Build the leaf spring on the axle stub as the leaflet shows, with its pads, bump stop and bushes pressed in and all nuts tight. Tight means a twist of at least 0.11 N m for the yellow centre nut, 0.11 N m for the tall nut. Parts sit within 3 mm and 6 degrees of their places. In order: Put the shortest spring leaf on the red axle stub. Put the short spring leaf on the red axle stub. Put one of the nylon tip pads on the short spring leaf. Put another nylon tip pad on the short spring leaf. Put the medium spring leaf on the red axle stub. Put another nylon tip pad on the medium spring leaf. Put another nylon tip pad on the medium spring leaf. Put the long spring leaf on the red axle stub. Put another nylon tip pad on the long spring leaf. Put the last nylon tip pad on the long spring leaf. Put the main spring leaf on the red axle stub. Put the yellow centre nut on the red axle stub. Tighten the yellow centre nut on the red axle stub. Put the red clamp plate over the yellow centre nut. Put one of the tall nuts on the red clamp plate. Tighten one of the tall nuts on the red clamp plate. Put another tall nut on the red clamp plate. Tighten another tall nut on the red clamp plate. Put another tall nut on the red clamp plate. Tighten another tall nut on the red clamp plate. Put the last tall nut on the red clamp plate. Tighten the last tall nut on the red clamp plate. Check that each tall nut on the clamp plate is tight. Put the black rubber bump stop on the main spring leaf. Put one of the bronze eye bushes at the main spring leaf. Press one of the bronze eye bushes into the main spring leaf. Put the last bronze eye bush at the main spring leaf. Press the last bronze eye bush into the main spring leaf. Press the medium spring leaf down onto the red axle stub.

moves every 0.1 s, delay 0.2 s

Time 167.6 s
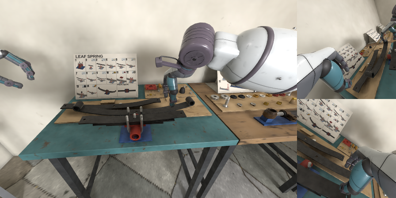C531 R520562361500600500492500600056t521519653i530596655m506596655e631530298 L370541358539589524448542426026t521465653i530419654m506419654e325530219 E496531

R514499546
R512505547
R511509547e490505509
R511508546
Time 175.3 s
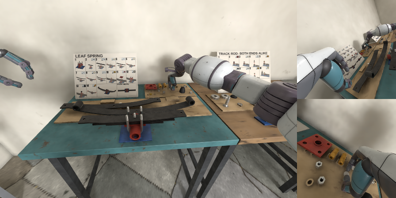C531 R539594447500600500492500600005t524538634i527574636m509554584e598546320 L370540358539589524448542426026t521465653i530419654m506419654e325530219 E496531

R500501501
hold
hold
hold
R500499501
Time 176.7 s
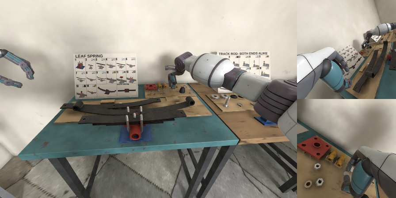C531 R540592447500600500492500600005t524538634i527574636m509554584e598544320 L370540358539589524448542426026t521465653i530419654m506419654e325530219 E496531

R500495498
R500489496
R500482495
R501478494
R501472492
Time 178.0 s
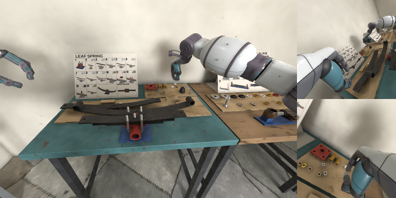C531 R540568429500600501492499600005t524538634i527573636m509554584e610535314 L370541358539589524448542426026t521465653i530419654m506419654e325530219 E496531

R500496453e527498481
R500496454
R499496455
R498496456e519496483
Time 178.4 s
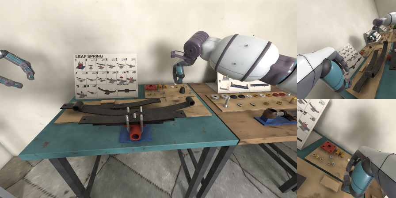C531 R539566410500600501492499600005t524538634i527573636m509554584e623534305 L370541358539589524448542426026t521465653i530419654m506419654e325530219 E496531

R497497455
R497496456
R497497457
R497498457e514498486
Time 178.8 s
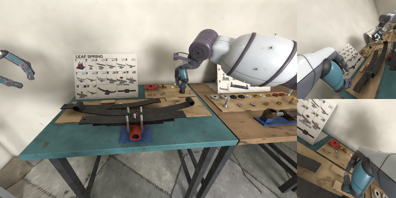C531 R538565391500600501492499600005t524538634i527573636m509554584e631534298 L370541358539589524448542426026t521465653i530419654m506419654e325530219 E496531

R496500456
R494502456
R493503457e509497489
R492507458
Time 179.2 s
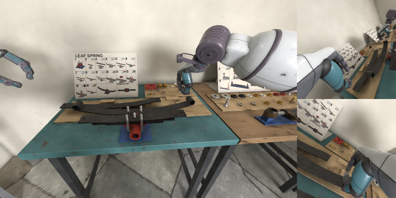C531 R537563373500600501492499600005t524538634i527573636m509554584e638532291 L370540358539589524448542426026t521465653i530419654m506419654e325530219 E496531

R492508461
R492509466
R494508473
R496511483e502500497
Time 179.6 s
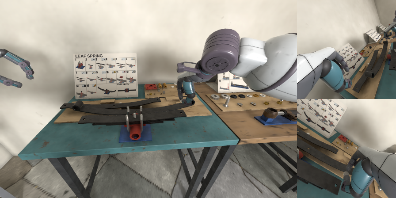C531 R534566356500600501492499600005t524538634i527573636m509554584e642533287 L370540358539589524448542426026t521465653i530419654m506419654e325530219 E496531

R498513492
R499512497499500500500
R500511499
hold
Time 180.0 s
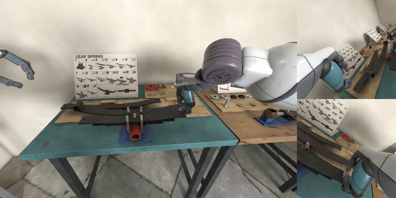C531 R532571349500600501492499600005t524538634i527573636m509554584e643534285 L370541358539589524448542426026t521465653i530419654m506419654e325530219 E496531

hold
hold
R500500500
hold
R500502501
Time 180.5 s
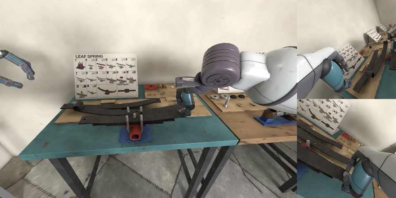C531 R532573349500600500492500600005t524538634i527573636m509554584e643535285 L370541358539589524448542426026t521465653i530419654m506419654e325530219 E496531

R500503501
R500504501
R500503501
hold
hold
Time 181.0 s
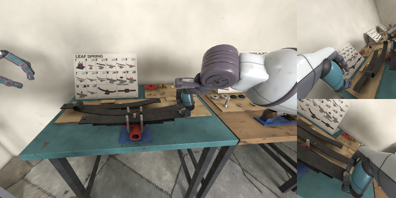C531 R532574350500600500492500600005t524538634i527573636m509554584e643536285 L370541358539589524448542426026t521465653i530419654m506419654e325530219 E496531

hold
R500501500
R500502500
R500503500
R500503500
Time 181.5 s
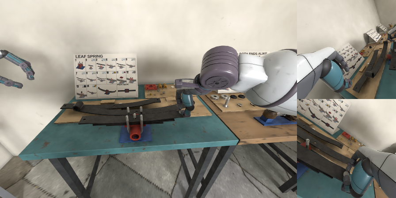C531 R532575350500600500492500600005t524538634i527573636m509554584e643536285 L370541358539589524448542426026t521465653i530419654m506419654e325530219 E496531

R500503500
hold
hold
hold
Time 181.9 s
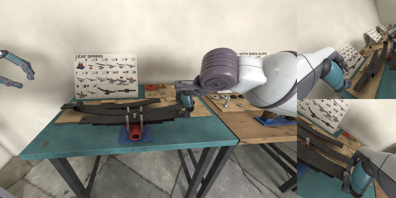C531 R532576350500600500492500600005t524538634i527573636m509554584e643537285 L370541358539589524448542426026t521465653i530419654m506419654e325530219 E496531

R500502500
hold
R499502501
R499503501
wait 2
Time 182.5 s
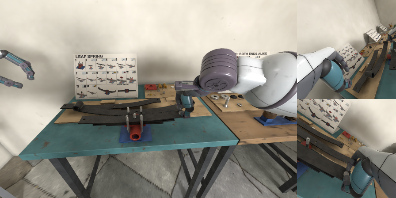C531 R532576350500600500492500600005t524538634i527573636m509554584e643537285 L370541358539589524448542426026t521465653i530419654m506419654e325530219 E496531

hold
R500502500
R500501500
hold
R500500499
R500499499
hold
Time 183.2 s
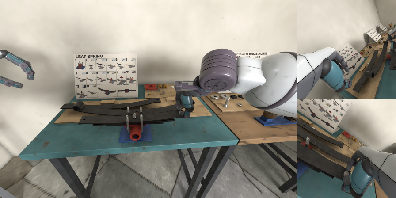C531 R532576350500600500492500600005t524538634i527573636m509554584e643537285 L370541358539589524448542426026t521465653i530419654m506419654e325530219 E496531

R500499500
R500498499
hold
Rt501504498i500497498m500501499
hold
R500499500
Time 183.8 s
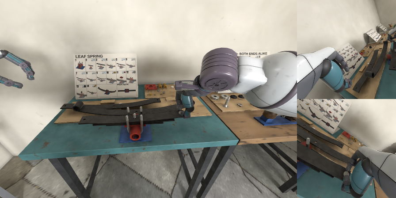C531 R532576349500600500492500600005t524538634i527573636m509554584e643537285 L370541358539589524448542426026t521465653i530419654m506419654e325530219 E496531

hold
R500498500
hold
R500497499
R500497499
R500497499
Ri500498500
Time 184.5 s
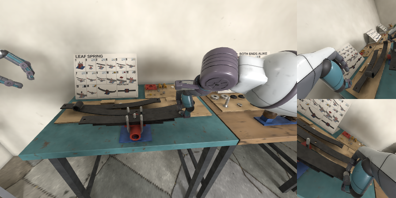C531 R532575349500600500492500600005t524538634i527573636m509555583e643537285 L370541358539589524448542426026t521465653i530419654m506419654e325530219 E496531

Rt499500501i500500501m500500510
Rt499503501i500497501
Rt499504501i500496501
Rt500505500
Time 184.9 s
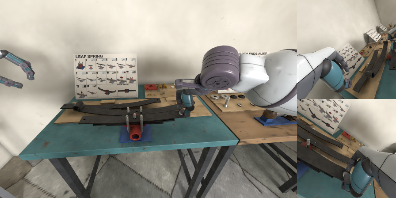C531 R532575349500600500492500600000t525542632i527570635m509554585e643536285 L370541358539589524448542426026t521465653i530419654m506419654e325530219 E496531

Rt500501500i499504500
R500496500t500496500i499509499
R501491500t500491501i499511500
R501485500t500489500i499511500
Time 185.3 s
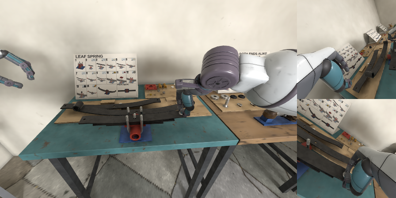C531 R532575349500600500492500600000t524546633i527568636m509555593e643536285 L370541358539589524448542426026t521465653i530419654m506419654e325530219 E496531

R501482501t500492500
R501482509e497490503
R501486520
R502489533
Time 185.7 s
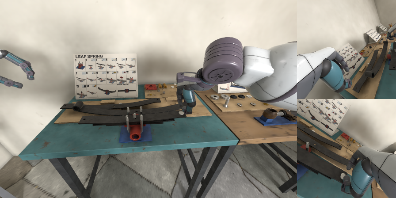C531 R533569349500600500492500600012t524536633i526581635m509555593e643535285 L370541358539589524448542426026t521465653i530419654m506419654e325530219 E496531

R503490543
R505492548e488497513
R505494550
R506498550
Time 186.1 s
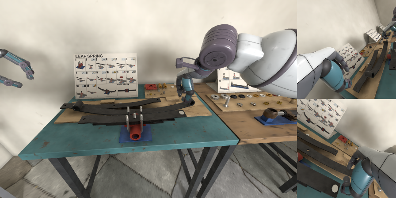C531 R534563362500600499492501600013t524534633i526582635m509555593e640532289 L370540358538589524448542426026t521465653i530419654m506419654e325530219 E496531

R506503550e487502514
R505507549
R504510548
R505511547e484505515
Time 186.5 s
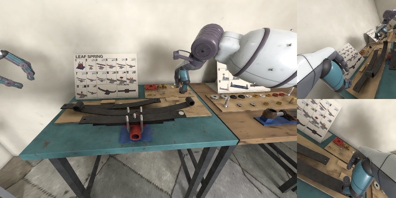C531 R536562383500600499492501600014t524534633i526582635m509555593e634532296 L370541358538589524448542426026t521465653i530419654m506419654e325530219 E496531

R507511548
R508511548
R507512548e481504515
R506513548
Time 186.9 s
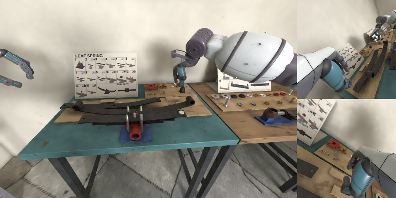C531 R538565403500600499492501600014t524534633i526582635m509555593e626533302 L370540358538589524448542426026t521465653i530419654m506419654e325530219 E496531

R505511548
R505511547
R506509546e473502516
R506513543
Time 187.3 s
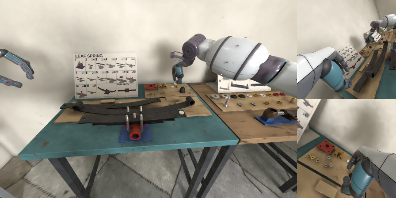C531 R541570423500600499492501600014t524534633i526582635m509555593e616535310 L370540358538589524448542426026t521465653i530419654m506419654e325530219 E496531

R505518541
R504525536
R502526531
R501524525
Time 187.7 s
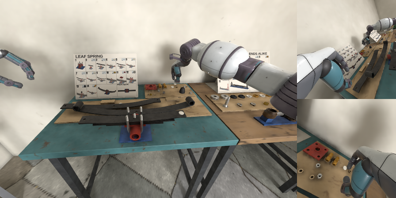C531 R543576441500600499492501600014t524534633i526582635m509555593e603538318 L370541358538589524448542426026t521465653i530419654m506419654e325530219 E496531

R500519521e481505508
R500515516
R501512513
R500509509
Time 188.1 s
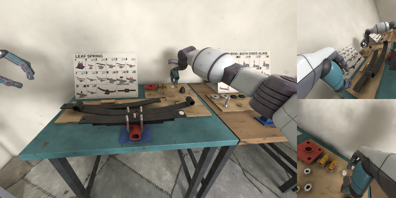C531 R544585452500600499492501600014t524534633i526582635m509555593e593541322 L370540358538589524448542426026t521465653i530419654m506419654e325530219 E496531

R501507505
R500504502
hold
hold
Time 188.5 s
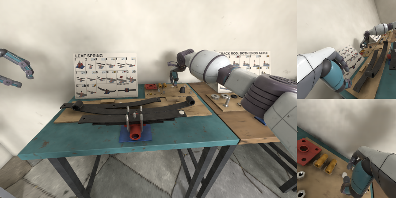C531 R544589456500600500492500600014t524534633i526582635m509555593e588542324 L370540358539589524448542426026t521465653i530419654m506419654e325530219 E496531

hold
R500503501
R501506502
R501508502
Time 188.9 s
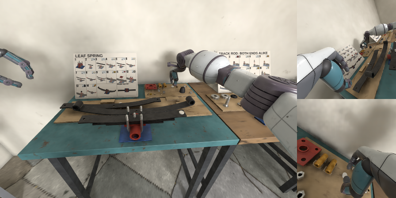C531 R544589457500600500492500600014t524534633i526582635m509555593e588542324 L370540358539589524448542426026t521465653i530419654m506419654e325530219 E496531

R501509501
R502508501
R502506501
R501503500
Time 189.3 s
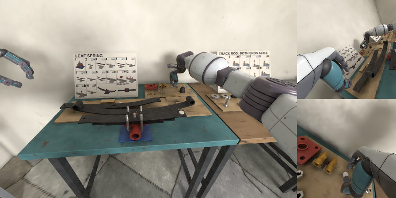C531 R544592457500600500492500600014t524534633i526582635m509555593e588544324 L370540358539589524448542426026t521465653i530419654m506419654e325530219 E496531

hold
hold
hold
Rt500502500i500498500
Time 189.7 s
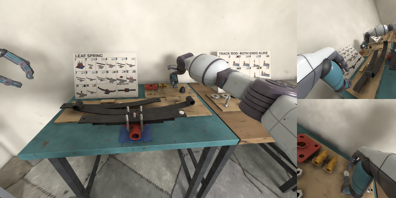C531 R545594457500600500492500600014t524534633i526582635m509555593e588545324 L370540358539589524448542426026t521465653i530419654m506419654e325530219 E496531

Rt500505500i500495500
R499501501
Ri500495500
Ri501495500
Rt500501500i501495500
Rt500502500i501495500
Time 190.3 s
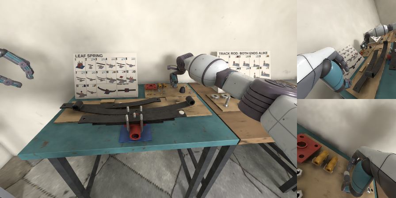C531 R545594458500600500492500600007t524539633i526577635m509555593e587545324 L370540358539589524448542426026t521465653i530419654m506419654e325530219 E496531

Rt500500499i500499499m500500499
Rt500501498i500498498m500499496
hold
Rt501504499i501496499m500500496
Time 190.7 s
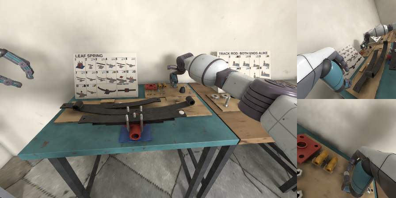C531 R545594458500600500492500600005t524538634i527574636m509555593e587545324 L370540358539589524448542426026t521465653i530419654m506419654e325530219 E496531

Rm500500496
Rm500500496
Rm500500496
hold
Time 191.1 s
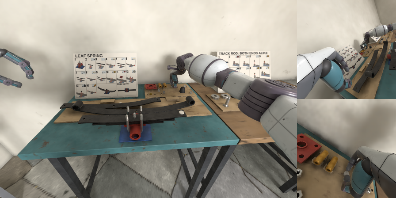C531 R545594458500600500492500600005t524538633i527574636m509554587e587545324 L370540358539589524448542426026t521465653i530419654m506419654e325530219 E496531

R499500499
R499501499
hold
hold
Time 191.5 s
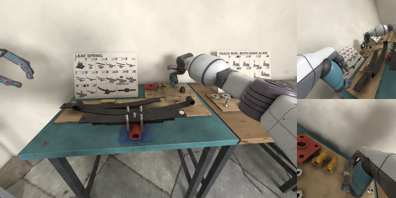C531 R545594457500600500492500600005t524538633i527574636m509554584e587545324 L370540358539589524448542426026t521465653i530419654m506419654e325530219 E496531

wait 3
R501500500
R501499501
R501497501
R500494500
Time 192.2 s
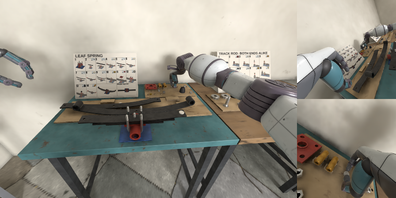C531 R545594457500600500492500600005t524538633i527574636m509554584e588545324 L370540358539589524448542426026t521465653i530419654m506419654e325530219 E496531

R500493500
R500494500
hold
hold
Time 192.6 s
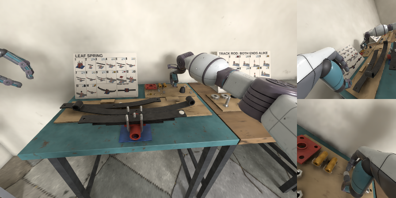C531 R545592457500600500492500600005t524538633i527574636m509554584e587544324 L370540358539589524448542426026t521465653i530419654m506419654e325530219 E496531

R500500501
hold
R499499500
R500495498
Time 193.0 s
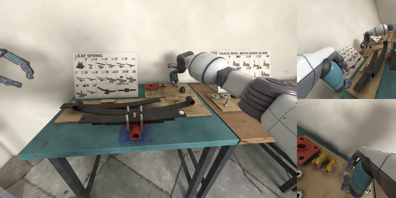C531 R545592458500600500492500600005t524538633i527574636m509554584e587544324 L370540358539589524448542426026t521465653i530419654m506419654e325530219 E496531

R500490496
R500484495
R499479493e507488497
R500472491
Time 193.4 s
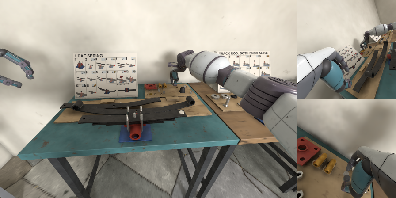C531 R545589457500600500492500600005t524538633i527574636m509554584e588543324 L370540358539589524448542426026t521465653i530419654m506419654e325530219 E496531

R500467489
R498467486
R492469484
R482479481e509488496
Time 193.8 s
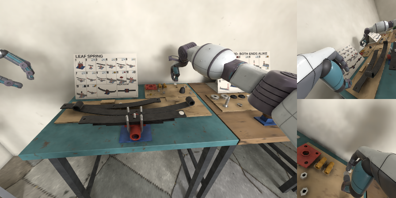C531 R544578453500600500492500600005t524538633i527574636m509554584e592538323 L370541358539589524448542426026t521465653i530419654m506419654e325530219 E496531

R472488478
R465495474
R464498473
R465498473e503497498
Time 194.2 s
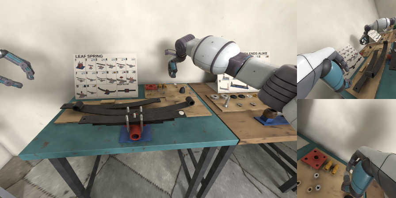C531 R536570444500600501492499600005t524538633i527574636m509554584e597534321 L370541358539589524448542426026t521465653i530419654m506419654e325530219 E496531

R466498473
R466497473
R465498473
R465498474e494495502
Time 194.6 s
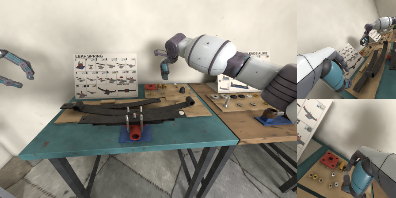C531 R521569433500600501492499600005t524538633i527574636m509554584e598533320 L370541358539589524448542426026t521465653i530419654m506419654e325530219 E496531

R465497475
R465496474
R464499472
R465499473e490495504
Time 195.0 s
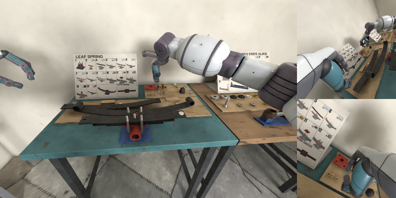C531 R506568422500600501492499600005t524538633i527574636m509554584e596532321 L370541358539589524448542426026t521465653i530419654m506419654e325530219 E496531

R466498473
R465498472
R463497471
R464498471e483495505
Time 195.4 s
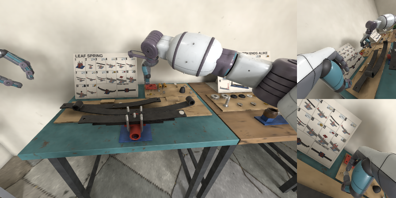C531 R491566410500600500492500600005t524538633i527574636m509554584e592530322 L370540358539589524448542426026t521465653i530419654m506419654e325530219 E496531

R465498472
R464497473
R463497474e476494506
R464497475
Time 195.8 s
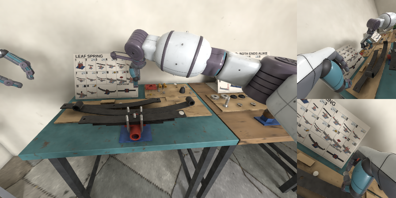C531 R476566398500600500492500600005t524538633i527574636m509554584e585529325 L370540358539589524448542426026t521465653i530419654m506419654e325530219 E496531

R464498473
R464500472e474496505
R463498473
R463497473
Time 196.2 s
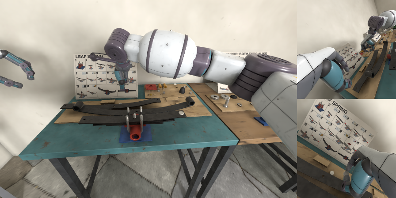C531 R461565387500600500492500600005t524538633i527574636m509554584e575528327 L370541358539589524448542426026t521465653i530419654m506419654e325530219 E496531

R463498473e471494503
R466496473
R469495472
R476499468
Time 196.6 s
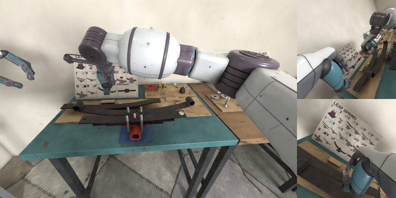C531 R445564375500600500492500600005t524538633i527574636m509554584e563525329 L370541358539589524448542426026t521465653i530419654m506419654e325530219 E496531

R482504464e485499501
R487507459
R490507456e491500500
R492505458
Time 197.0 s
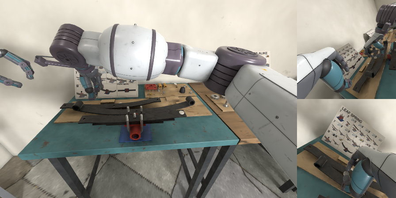C531 R436563361500600500492500600005t524538633i527574636m509554584e553522329 L370540358539589524448542426026t521465653i530419654m506419654e325529219 E496531

R493507463
R494511470
R496510479e493501500
R498512488
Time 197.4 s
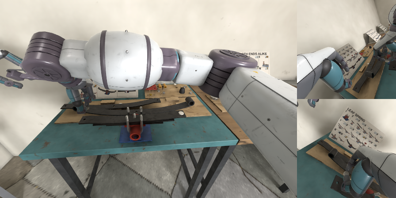C531 R432568345500600501492499600005t524538633i527574636m509554584e549525330 L370541358539589524448542426026t521465653i530419654m506419654e325530219 E496531

R500512495
R499510499
R499506501
R499503500
